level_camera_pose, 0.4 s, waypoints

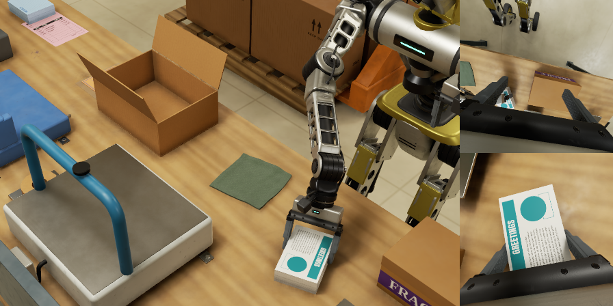R 183 1209 1016, -18 88 -43, -92 0 40, 100. L 491 913 1091, 0 100 0, 69 0 -72, 110. Camera 1234, 0 66 75, 100 0 0
R546802504482588457408500540100 L623728523500600500569500428110

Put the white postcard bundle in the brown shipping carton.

R546793508481588457408500540090
